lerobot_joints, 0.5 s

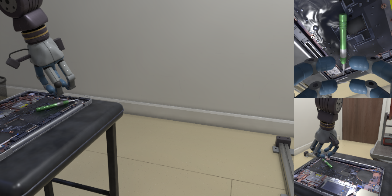R joints 25 91 59 -30 35 29, 826 -335 525, -13 -26 -96, 88 -47 0, 17, tips 18 -17 131, 18 16 130, -18 16 131, -18 -16 130. Torso joints 436. Camera 374 237 751, 31 -89 -34, -94 -33 0
{"j1.pos": 24.7, "j2.pos": 90.8, "j3.pos": 58.8, "j4.pos": -30.1, "j5.pos": 35.2, "j6.pos": 29.2, "grip.pos": 13, "thumb_x.pos": 18.4, "thumb_y.pos": -16.8, "thumb_z.pos": 130.9, "index_x.pos": 18.4, "index_y.pos": 16.0, "index_z.pos": 130.3, "middle_x.pos": -18.4, "middle_y.pos": 16.3, "middle_z.pos": 130.6, "ring_x.pos": -18.4, "ring_y.pos": -16.1, "ring_z.pos": 130.2, "t1.pos": 435.9}

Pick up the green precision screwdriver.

{"j1.pos": 28.5, "j2.pos": 94.9, "j3.pos": 51.1, "j4.pos": -13.5, "j5.pos": 37.9, "j6.pos": 11.4, "grip.pos": 13, "thumb_x.pos": 18.4, "thumb_y.pos": -16.0, "thumb_z.pos": 130.8, "index_x.pos": 18.4, "index_y.pos": 16.1, "index_z.pos": 129.8, "middle_x.pos": -18.4, "middle_y.pos": 15.8, "middle_z.pos": 130.2, "ring_x.pos": -18.4, "ring_y.pos": -15.7, "ring_z.pos": 130.0, "t1.pos": 435.9}
